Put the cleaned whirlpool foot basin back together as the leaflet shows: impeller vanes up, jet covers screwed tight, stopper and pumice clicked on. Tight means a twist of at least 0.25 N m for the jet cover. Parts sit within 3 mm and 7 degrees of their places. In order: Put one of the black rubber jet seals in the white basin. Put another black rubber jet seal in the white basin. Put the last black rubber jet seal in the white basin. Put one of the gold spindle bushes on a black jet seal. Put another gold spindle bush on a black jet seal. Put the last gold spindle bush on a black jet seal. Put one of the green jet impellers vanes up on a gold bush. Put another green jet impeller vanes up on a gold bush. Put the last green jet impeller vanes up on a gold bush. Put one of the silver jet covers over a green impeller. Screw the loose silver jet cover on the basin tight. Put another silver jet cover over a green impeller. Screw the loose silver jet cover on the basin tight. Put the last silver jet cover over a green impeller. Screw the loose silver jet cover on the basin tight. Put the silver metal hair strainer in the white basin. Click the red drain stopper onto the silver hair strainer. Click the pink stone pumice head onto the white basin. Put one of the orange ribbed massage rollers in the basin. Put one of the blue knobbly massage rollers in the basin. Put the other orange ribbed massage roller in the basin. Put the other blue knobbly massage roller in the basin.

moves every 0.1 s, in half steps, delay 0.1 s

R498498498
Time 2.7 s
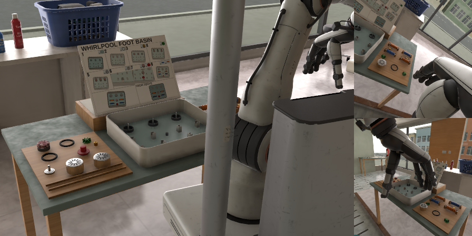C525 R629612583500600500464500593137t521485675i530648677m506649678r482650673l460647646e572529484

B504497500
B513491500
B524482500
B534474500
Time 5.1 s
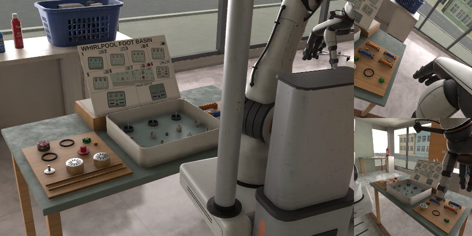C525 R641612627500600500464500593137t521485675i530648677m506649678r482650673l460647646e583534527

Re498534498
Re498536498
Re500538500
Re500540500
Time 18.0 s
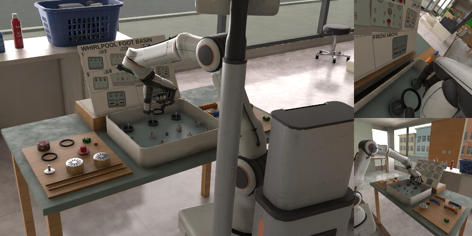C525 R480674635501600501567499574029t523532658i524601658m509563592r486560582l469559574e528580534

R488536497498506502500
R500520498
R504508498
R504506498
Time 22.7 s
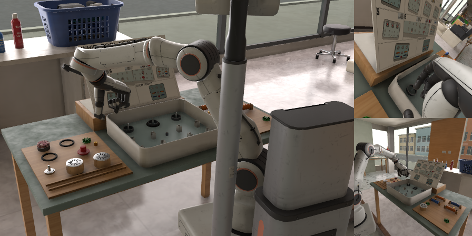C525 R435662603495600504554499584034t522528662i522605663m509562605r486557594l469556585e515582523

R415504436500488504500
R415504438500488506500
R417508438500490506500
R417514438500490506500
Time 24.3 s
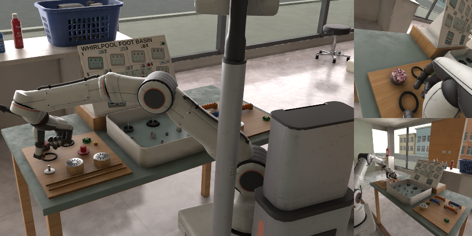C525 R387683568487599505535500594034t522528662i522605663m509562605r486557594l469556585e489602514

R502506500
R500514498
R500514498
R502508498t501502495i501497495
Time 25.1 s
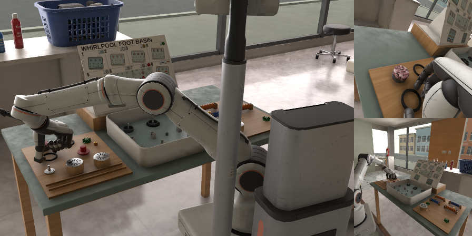C525 R387687568487599505535500594029t522531660i523602661m509562603r486557592l470556583e488603514

Rt500502501i500497499m500500496r500501496l500501497
Rt500502500i500497498m500500495r500500496l501500496
Rm500500495r500500496l501501496
Rt500502498m500500496r500501496l501501497
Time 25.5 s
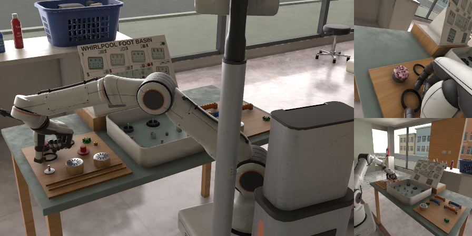C525 R387687568487599505535500594028t522532659i523601658m509562599r486557589l470556580e488603514

Rm500500496r500501496l500501497
R502492500m500500496r500501496l500501497
R502484500t501503499m500501496r500501496l500501497
R502476498
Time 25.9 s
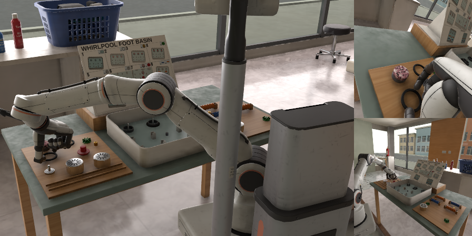C525 R387687568487599505535500594029t522532658i523601658m509562594r486558584l470558576e488603514

R502472498m500501498r499502498
R502468500
R502468500
R502478500
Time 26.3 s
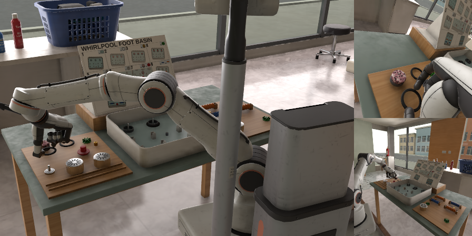C525 R387680568487599505535500594029t523532658i523601658m509563592r485560582l469558574e489602514

Rt500503499
hold
Ri501497498
R506494502
R517472509
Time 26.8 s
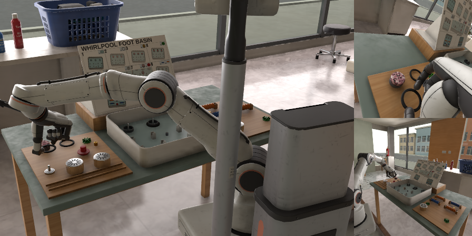C525 R387679568487599505535500594030t523532658i523601658m509563592r485560582l469558574e489602514

R529450520
R555446538
R574458553
R584468560
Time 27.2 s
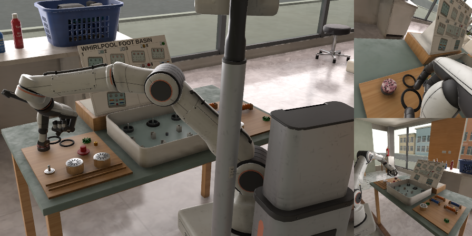C525 R393671573487599505535500594030t523531658i523601657m509563591r485560582l469558574e495595515

R587478562500498500500
R585484562
R587486562
R587488562
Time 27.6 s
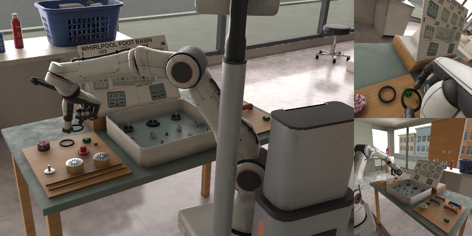C525 R414666589486599504533501594030t523531658i523601657m509563591r485560582l469558574e513582519

R587492564500500498500
R587496566
R585500564502500500500
R585500562502500500500
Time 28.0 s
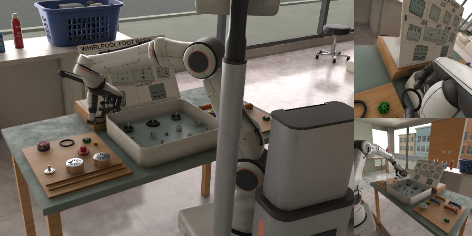C525 R432665603486599504533501594030t523532658i524601657m509563591r485560582l469558574e525577520

R585504562
R580522557
R567542547
R542554529502500500500
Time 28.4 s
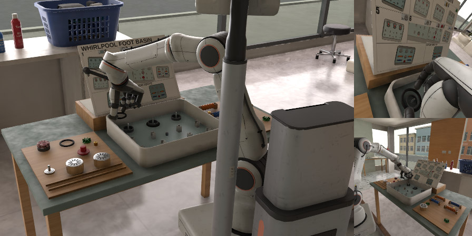C525 R448667615486599504532501595030t523532658i524601657m509563591r485560582l469558574e531575521

R519554513
R506538502
R502518498
R502508496
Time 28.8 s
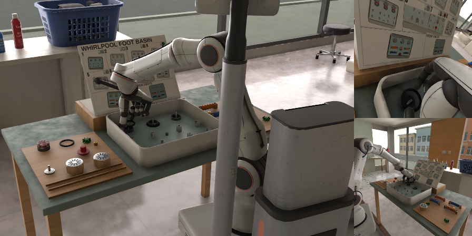C525 R454678620486599504532501595030t523532658i524601657m509563591r485560582l469558574e530576524

R502504498
hold
hold
hold
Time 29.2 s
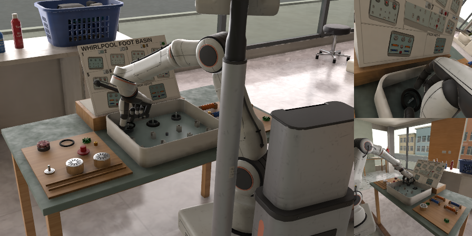C525 R454680619486599504532500595030t523532658i524601657m509563591r485560582l469558574e530576524

R502504498
R502510498
R502514498t499504498
R502514500
R502514500
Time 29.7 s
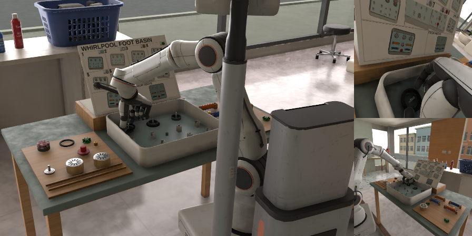C525 R454682619486599504533500595030t522532657i523601657m509563591r485560582l469558574e529576525

R502510500
R504506498
R504504498
hold
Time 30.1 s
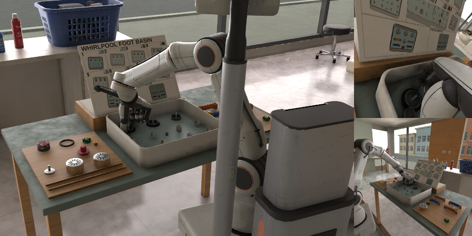C525 R454685619486599504533500595030t522532657i523601657m509563591r485560582l469558574e528577525

hold
R502498500t500502500i500498500
Rt500500501i500499500
R502496500t500499502i500501502
R502492500500498500500t499498503i499502504
R502472500500496498500t501497505i499503505
R500448498500494498500t499498503i499502504m500499505r500499503l500499502
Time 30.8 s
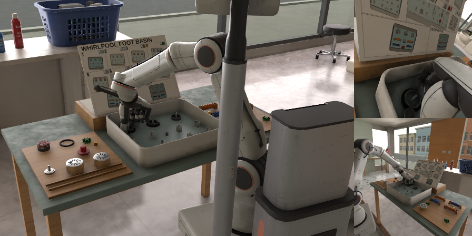C525 R454684619487599504531500595032t521530660i523603661m509563591r485560582l469558574e529576525

R490420495498490496500t499500501m500499508r500500505
R475408490497486492500t499499500m500500509r500499506l501496505
R446430478497482490500m500500508r500500505l501497505
R419468466497480488500t501499500l501498504
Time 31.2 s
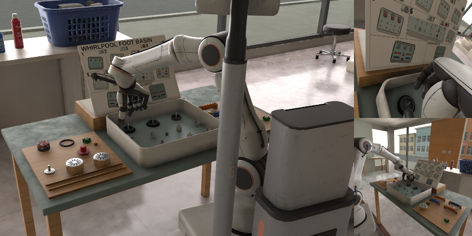C525 R451669618490599503525500597034t521529662i522605664m509562599r486559587l469556578e531575522

R403492463497480488500m500500503r500500503l501500503
R399502461497480488500t501501499i500500499r500500503l501500502
R397508459499478488500m500500501l501501502
R399512457499478490500r500499502l500501502
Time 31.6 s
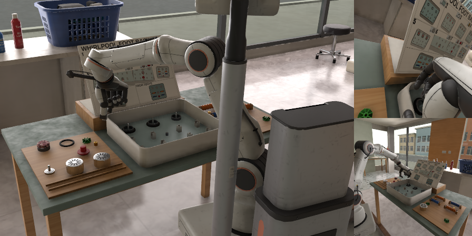C525 R428666609501600500508500600034t522529661i522605663m509562605r486559592l470554583e516582525

R401516457499478492500
R403522459499480492500r500499501
R409536462499482492500
R417548466502482494500
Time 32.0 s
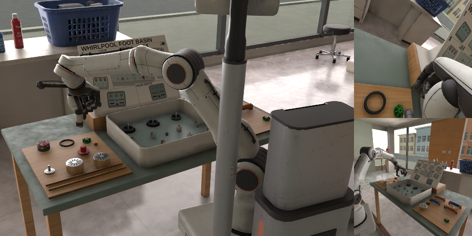C525 R407670600510600500492501600033t522529661i522605663m509562605r486558593l470555584e500594526

R446554476502486496500
R475552486500492498500
R494536496500496502500
R502518500
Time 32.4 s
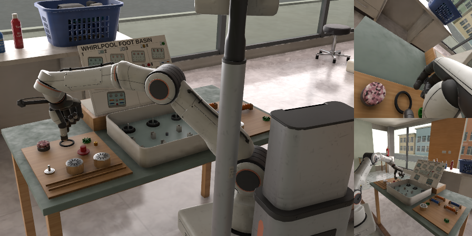C525 R396681595515599502484501599034t522529661i522605663m509562605r486557594l470555584e493601526

R504504500
hold
hold
R502506498
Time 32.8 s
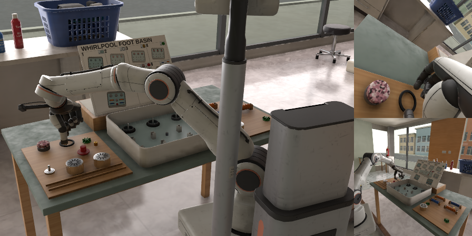C525 R396684595513599502483500599034t522529661i522605663m509562605r486557594l470555584e493601526

R502514498
R502514498
R502506500t501502496i501497495
R502502500t500502500i500498500
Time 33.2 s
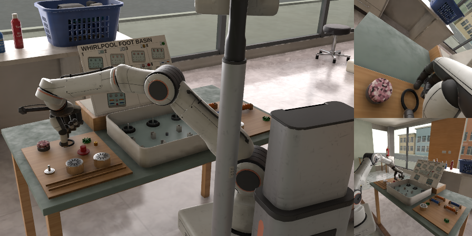C525 R396686595513599502483500599034t522529661i522605663m509562605r486557594l470555584e493601526

R502504500t500504499i500496499m500500496r500500496l501501497
Rt500501498i500500499m500500501r500499500l501500500
Rt500501500i500498498m500500499r500500499l501500500
R504498498t500501501i500497499m500500496r500501497l500501497
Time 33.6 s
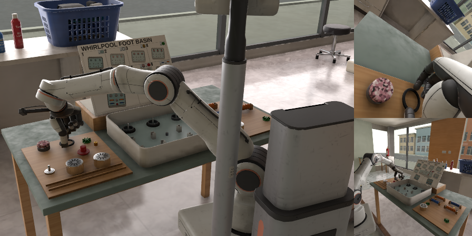C525 R396687595513599502483500599029t522532659i523601660m509562603r486557592l470556583e493602526

Rt500502500i500497498r500500496l501500496
Rm500500495r500500496l501501496
R502492500m500500496r500501496l501501497
R502486500t501503498i501497498m500500496r500501496l500501497
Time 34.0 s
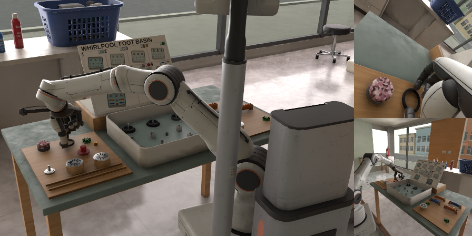C525 R396687595513599502483500599028t522532659i523601659m509562599r486557588l470556580e493601526

R502476500m500500496r500501496l500501497
R502472498m500500496r500501497l500501497
R502466498m500501497r499501497
R502468498i500497499m500501498r499502498
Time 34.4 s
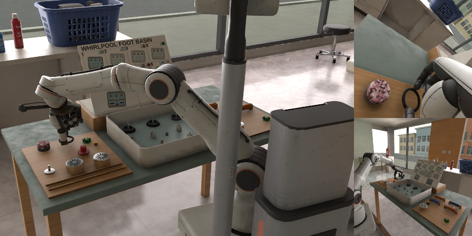C525 R396683595513599502483500599029t523532658i523601658m509562594r486558583l470558575e494600526

R502480500
R502492500
hold
hold
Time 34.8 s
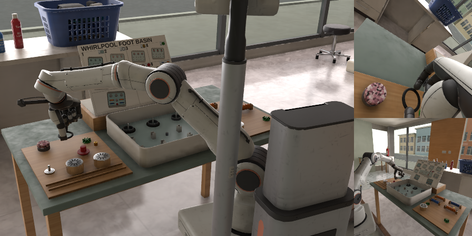C525 R396679595513599502483500599029t523532658i523601658m509563592r486560582l469558575e494600526

R516472505500494500500
R533450514500486500500
R558444528500482500500
R581458538500478500500
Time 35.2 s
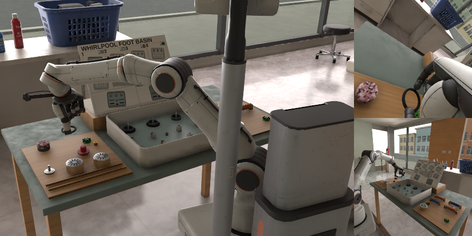C525 R401673598513599503476500597029t523532658i523601658m509563592r486560582l469558575e498595526

R589468544500474502500
R591474544500472502500
R593482546500472500500
R595488545500472500500
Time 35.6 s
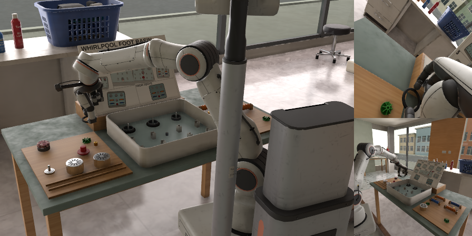C525 R420667608512599506457500590029t523532658i523601658m509563592r485560582l469558575e516582525

R595490543500470500500
R595490543498470500500
R593494544498470500500
R591496544500470500500
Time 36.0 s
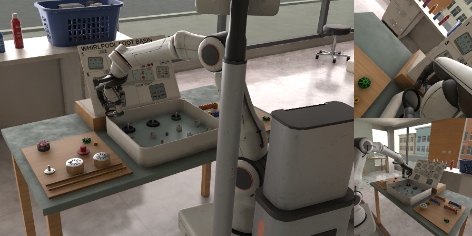C525 R443665619511599509434501575029t523532658i523601658m509563592r485560582l469558575e534574523

R587498542500472500500
R581498540500472502500
R581500538500472500500
R581500538500474500500
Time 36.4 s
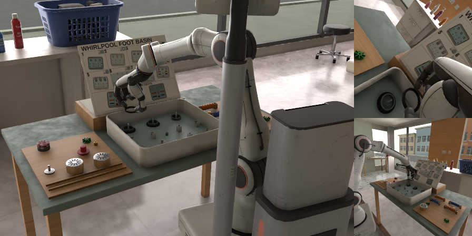C525 R461665629508599511419500559029t523532658i523601658m509563592r485560582l469558575e542573524

R581504540498474500500
R589504542498472500500
R593506544498470500500
R595510545500470500500
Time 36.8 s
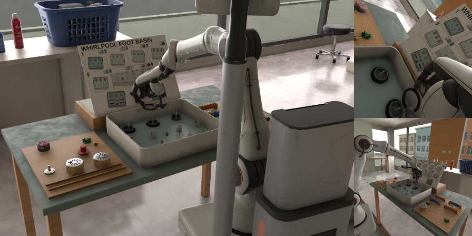C525 R478666637506599512410500543029t523532658i523601658m509563592r485560582l469558575e545573528

R589518544500474500500
R589530544498476498500
R579538539498478498500
R556544526500482498500
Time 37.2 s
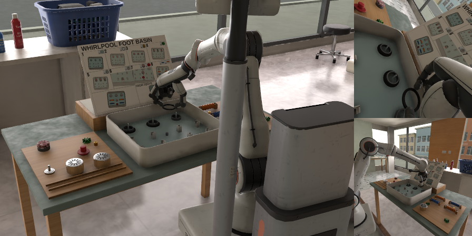C525 R499672648502599513402499521029t523532658i523601658m509563592r485560582l469558575e550578541

R529542512500490498500
R510530501500496498500
R504516498
R502506498
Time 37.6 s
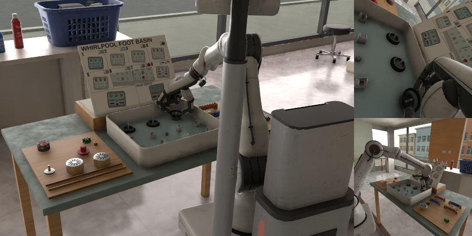C525 R503679650502599513401500516029t523532658i523601658m509563592r485560582l469558575e550580545

hold
R500500498
hold
hold
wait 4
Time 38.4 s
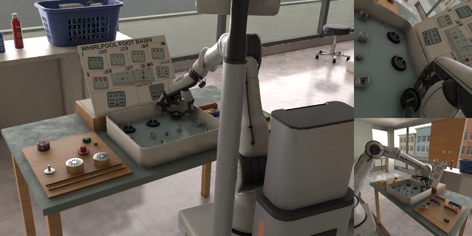C525 R502680650502599513401500517029t523532658i523601658m509563592r485560582l469558575e550580545

R500498498
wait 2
R500504498t499504498
R500510498
R500514498
R502512498
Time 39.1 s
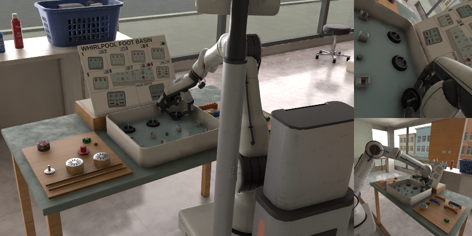C525 R502682650503599513401500517029t522532657i523601658m509563592r485560582l469558575e550580546

R502512498
R500516498
R500516498
R500518498
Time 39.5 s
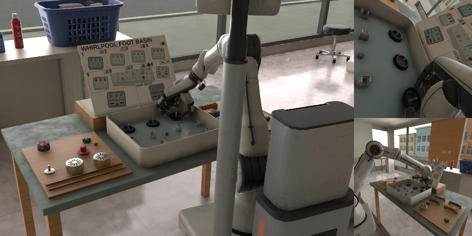C525 R502683650503599514401501517030t522532655i523602658m509563592r485560582l469558575e550580546

hold
Rt502503502
hold
hold
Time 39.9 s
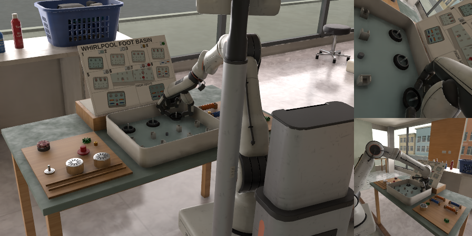C525 R502683650503599514401501517030t521532654i523602658m509563592r485560582l469558575e550581546

R502508498
R502500498
R500492498
R500486498
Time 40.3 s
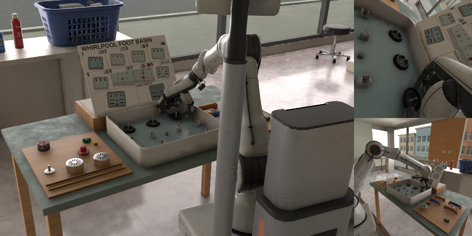C525 R502682650503599513401501517029t522532656i523602658m509563592r485560582l469558575e550581546

hold
hold
hold
R502500500t499503498i501496498
R502500502
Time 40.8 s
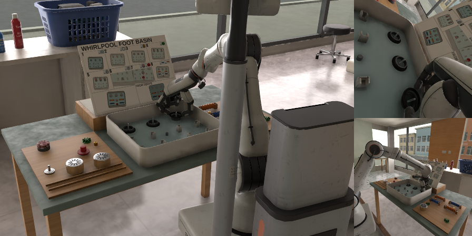C525 R502681650503599513401500517029t523532657i523601658m509563592r485560582l469558575e550580545

R502504502
R502506500
R502508498
R500510498
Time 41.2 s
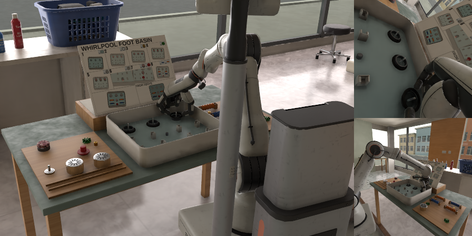C525 R502682650503599513401500517030t522531656i523601657m509563592r485560582l469558575e550581546

R500510498
R500508500
R502506500t500504499i500497499
R502506500
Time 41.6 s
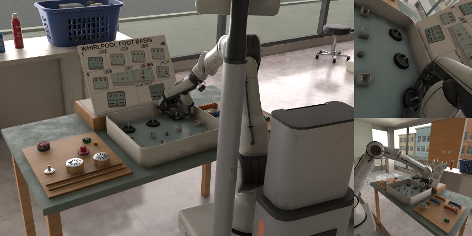C525 R502684650502599513401500517030t522531656i524601657m509563592r485560582l469558575e550581547

hold
hold
R502498498t500503500i501498500
Rt500501500i500499500
R502496498t500499501i500500501
